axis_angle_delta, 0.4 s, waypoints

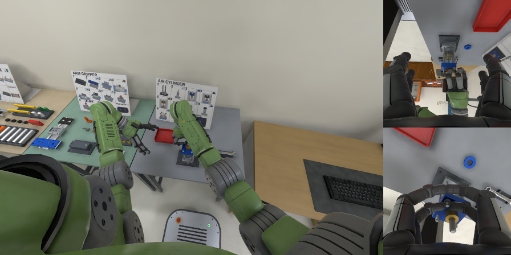R 498 114 149, 0 0 -100, 48 -87 0, 0, tips 18 -6 129, 18 4 129, -18 12 130, -18 -12 130. L 450 281 201, 0 -65 -76, 100 0 0, 126, tips 18 74 147, 18 -74 147, -18 -74 147, -18 74 147. Base. Camera 107 13 835, 58 8 -81, 14 -99 0

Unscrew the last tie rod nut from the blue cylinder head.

right position: -0.8 0.8 0.0; rotation: 0.00 0.00 1.00 34.5; thumb: 0.0 1.7 -1.5; index: 0.0 -2.7 -2.4; middle: 0.0 -3.0 -2.5; ring: 0.0 3.0 -2.5
left position: 0.0 0.0 0.0
base: 0.0 0.0 0.0
